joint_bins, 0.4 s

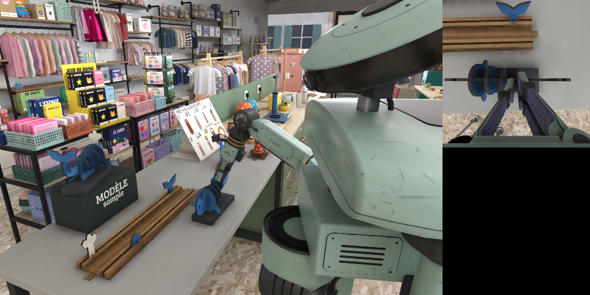R joints 119 89 -65 90 -87 91 -11, 441 -556 131, 39 -13 -91, -31 -95 0, 5. Torso joints 621. Base. Camera 305 430 586, 12 -94 -33, -99 -13 -1

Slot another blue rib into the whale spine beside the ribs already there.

129 126 126 130 126 126 128 0 128 128 128 128
